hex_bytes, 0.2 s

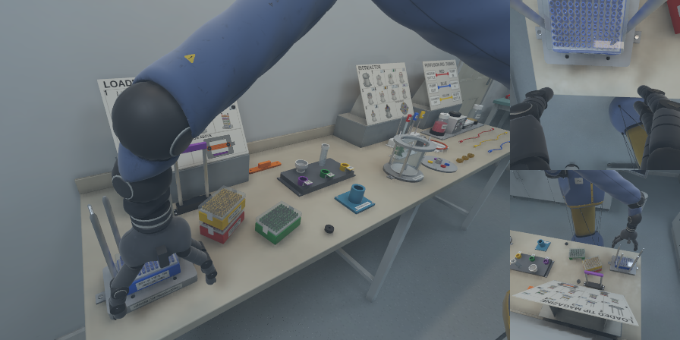R -152 453 306, -1 100 2, 86 0 51, 146, tips 0 -85 177, 15 84 178, -15 83 178. Base. Camera 542, 2 50 86, 100 -4 0

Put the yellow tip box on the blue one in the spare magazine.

8149646AA80E7DF6E009F800800800800800800800800800800800800
